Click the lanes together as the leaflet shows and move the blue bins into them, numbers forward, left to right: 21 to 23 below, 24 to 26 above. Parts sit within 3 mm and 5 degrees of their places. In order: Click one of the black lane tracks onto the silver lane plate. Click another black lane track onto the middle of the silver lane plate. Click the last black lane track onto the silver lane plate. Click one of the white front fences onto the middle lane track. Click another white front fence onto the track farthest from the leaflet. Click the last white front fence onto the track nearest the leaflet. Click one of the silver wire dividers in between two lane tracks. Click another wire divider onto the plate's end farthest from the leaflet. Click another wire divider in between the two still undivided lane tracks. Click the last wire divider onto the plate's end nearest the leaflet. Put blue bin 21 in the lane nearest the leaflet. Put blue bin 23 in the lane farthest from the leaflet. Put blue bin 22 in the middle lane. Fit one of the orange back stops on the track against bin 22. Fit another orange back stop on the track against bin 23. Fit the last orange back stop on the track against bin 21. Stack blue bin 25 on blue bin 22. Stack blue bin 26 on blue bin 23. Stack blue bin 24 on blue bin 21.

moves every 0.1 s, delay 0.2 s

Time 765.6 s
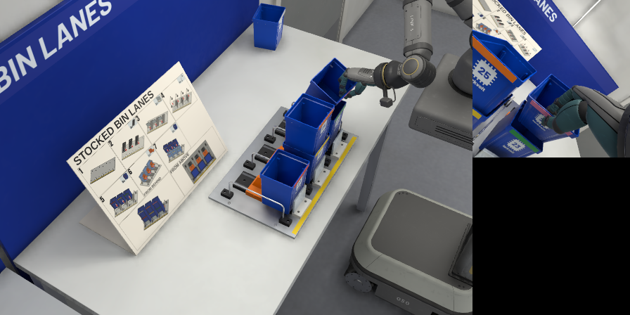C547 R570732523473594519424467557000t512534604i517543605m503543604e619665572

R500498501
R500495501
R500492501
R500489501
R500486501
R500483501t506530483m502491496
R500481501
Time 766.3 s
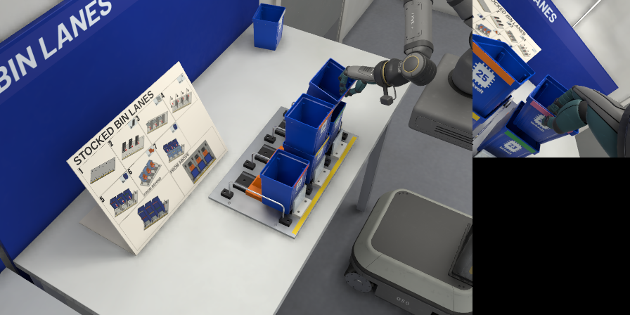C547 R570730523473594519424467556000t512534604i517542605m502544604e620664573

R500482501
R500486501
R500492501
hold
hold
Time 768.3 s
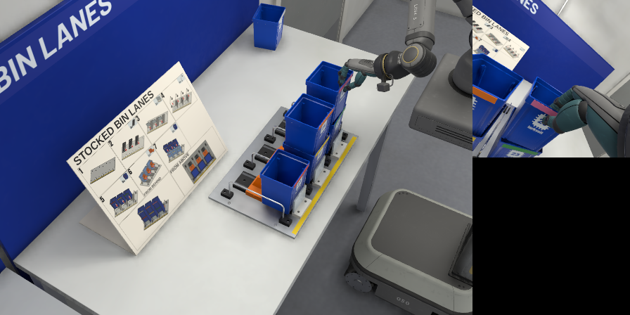C547 R570728524467594507435472571000t512536603i518543605m507546605e623661574

R499511503503500500500t504527485
R500514500505500501500
R501516497507500501500
R501518497507501501500
R501518499
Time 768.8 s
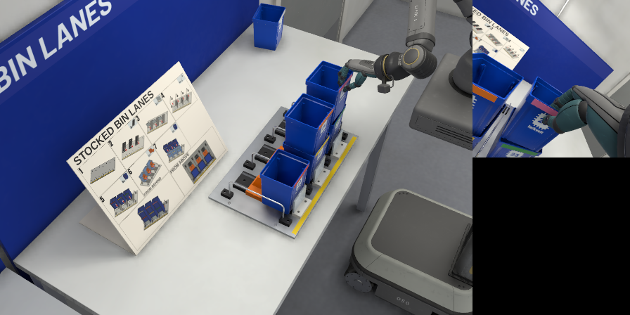C547 R570728524466594509435470570000t512536603i518543605m508546605e623661573

R500517500503500499500
hold
hold
Ri498480490
hold
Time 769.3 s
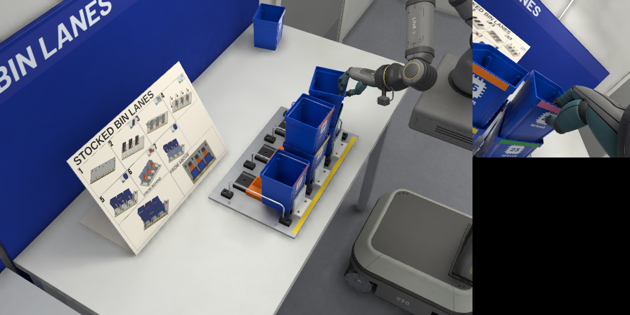C547 R570733523465593515436465568000t508539601i518542605m509548606e620662568

hold
hold
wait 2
R500497501t510525486
R500494501
R500490501
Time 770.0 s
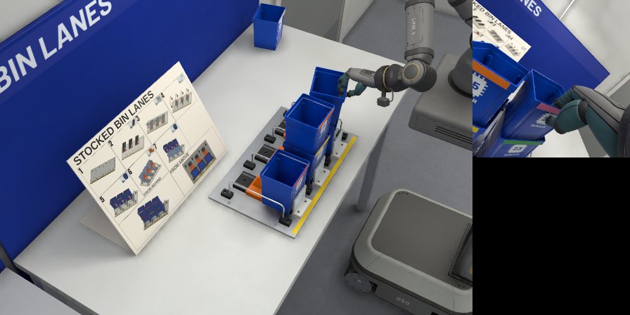C547 R570733523465593515435465568000t508539602i518542605m509548606e619662568

R500488501
R500485501
R500483501
R501482501t511525486i498482490m496485492e507496504
R501482501
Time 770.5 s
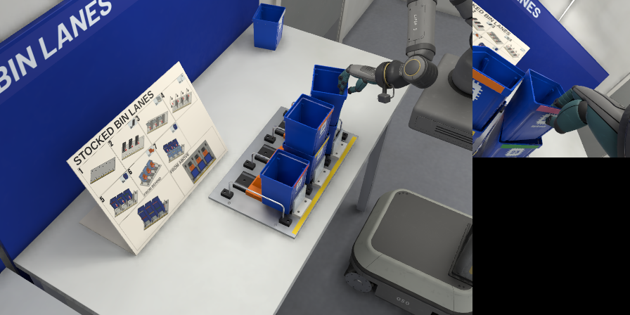C547 R570730523466593515435465568000t507539602i518541605m509548606e621661569

R500486501
Rt516526485i498485492
R500497501
hold
hold
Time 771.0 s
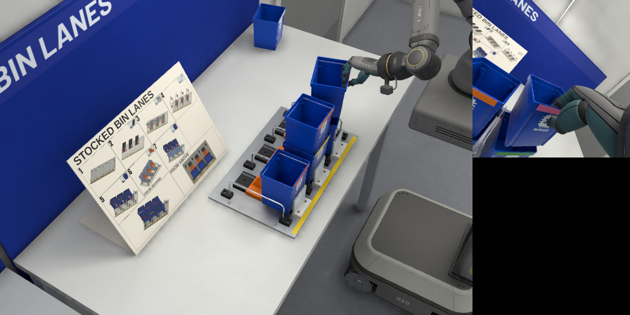C547 R570724523466593515435465568000t504538602i518540604m501548607e624659570

R491499513
R482498526t516526485m504484491
R471498542499500501500e516503528
R464498551498499501500e519505533
R460500558e519508535
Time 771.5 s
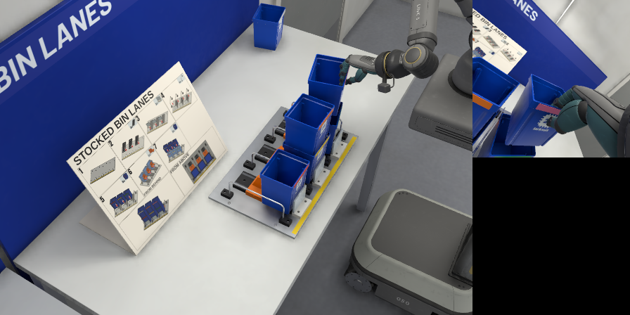C547 R568723526466593515435465568000t504538602i518540605m501548607e625659572

R457501561498499502500
R457504562498499502500t517527485i498483491m504483490
R456506562498499502500
R457510562498499501500e508516523
R457513561498499501500e503520521
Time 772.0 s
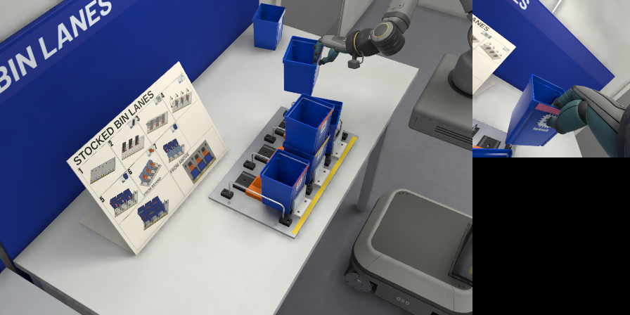C547 R552724547465593512435466568000t505538602i518541605m501548607e632662585

R457517561498499501500e498524519
R458521560498499502500
R458525559498499502500
R459528558
R460531556499499501500t517527484i499484492
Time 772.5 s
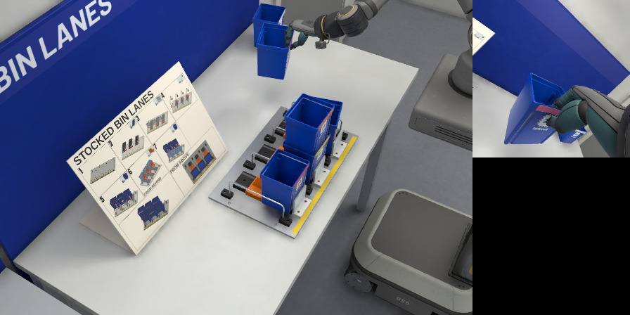C547 R535729571464593509434468568000t505538602i517540605m503548607e633669593

R461533555498499501500
R461535554e482540504
R462536553498499502500
R464539550
R468542546499499502500
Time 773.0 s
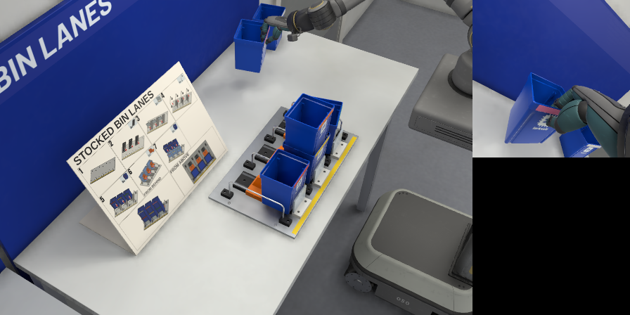C547 R519741594463593506434469569000t505538602i517541605m503548607e627681596

R475543534
R483540523
R491529511
hold
Rt517527483i499484491m502482489
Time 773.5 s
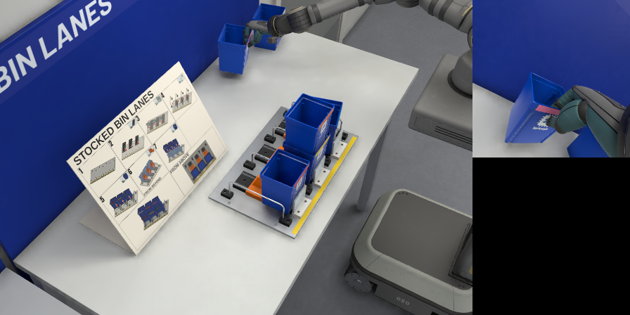C547 R507758611462592504434470568000t505538602i517541605m503548607e619698593

R500501500
hold
hold
R500502500500500497500
R500504499499501495500
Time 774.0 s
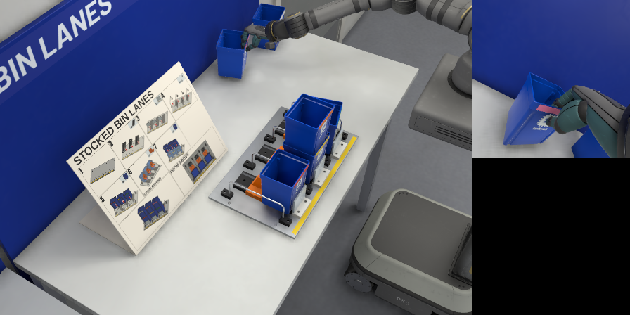C547 R506762612461592504434469568000t505539602i517540605m503548607e618701592

R500505499
hold
R501503500500500499500
R501503500
R501503500
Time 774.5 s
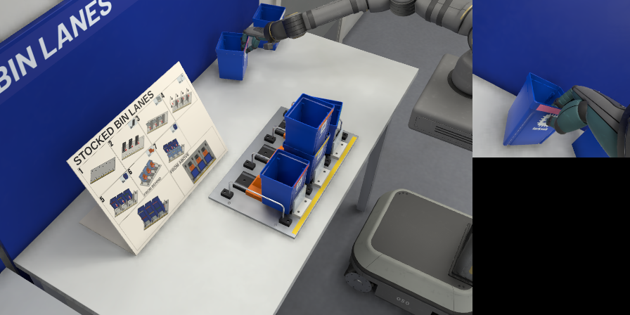C547 R506763612465594504433473569000t505539602i517540605m503548607e616702590

hold
hold
hold
Rt513521489i499488494m501486492
Rt505507498i500496499m500495498
